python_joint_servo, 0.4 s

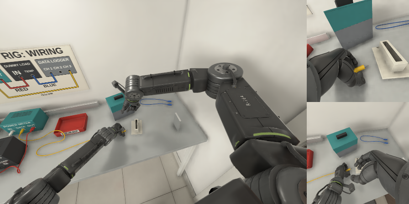R joints 92 34 -101 101 69 -67 131, 562 -61 225, 3 59 -81, 64 -63 -44, 25, tips 13 21 104, 20 58 105, 5 58 105, -8 34 56, -18 32 50. L joints 46 12 -73 61 26 -34 74, 605 -26 -1, 2 -45 -89, -100 -5 0, 13, tips 14 -21 91, 14 -58 91, 5 -37 63, -8 -34 56, -18 -33 50. Torso joints 810. Base. Head -23 43. Camera 131 -33 665, 67 -29 -68, -39 -92 0
right.servo_j([1.610, 0.599, -1.755, 1.760, 1.196, -1.171, 2.282])
right.gripper.move(0.025)
right.move_thumb(0.013, 0.021, 0.104)
right.move_index(0.020, 0.058, 0.105)
right.move_middle(0.005, 0.058, 0.105)
right.move_ring(-0.008, 0.034, 0.056)
right.move_little(-0.018, 0.032, 0.050)
left.servo_j([0.811, 0.218, -1.266, 1.066, 0.448, -0.598, 1.293])
left.gripper.move(0.013)
left.move_thumb(0.014, -0.021, 0.091)
left.move_index(0.014, -0.058, 0.091)
left.move_middle(0.005, -0.037, 0.063)
left.move_ring(-0.008, -0.034, 0.056)
left.move_little(-0.018, -0.033, 0.050)
torso.move(0.810)
base.move(0.000, 0.000, 0.000)
head.move(-0.401, 0.750)

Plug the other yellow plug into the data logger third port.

right.servo_j([1.610, 0.599, -1.755, 1.758, 1.196, -1.170, 2.281])
right.move_thumb(0.013, 0.021, 0.105)
right.move_middle(0.005, 0.057, 0.105)
right.move_ring(-0.008, 0.034, 0.055)
right.move_little(-0.017, 0.032, 0.050)
left.servo_j([0.809, 0.216, -1.267, 1.060, 0.446, -0.594, 1.293])
left.gripper.move(0.006)
left.move_thumb(0.015, -0.026, 0.091)
left.move_index(0.014, -0.052, 0.091)
left.move_middle(0.004, -0.037, 0.062)
left.move_little(-0.018, -0.033, 0.051)
head.move(-0.400, 0.751)
